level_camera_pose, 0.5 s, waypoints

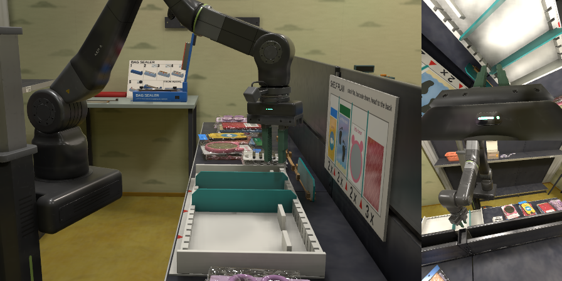R 141 250 973, 4 100 -2, -84 4 55, 22. Base. Camera 342, 0 22 98, 100 0 0
R535562493504600498416504555022 B500500500

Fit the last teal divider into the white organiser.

R551565509509600499400509503022
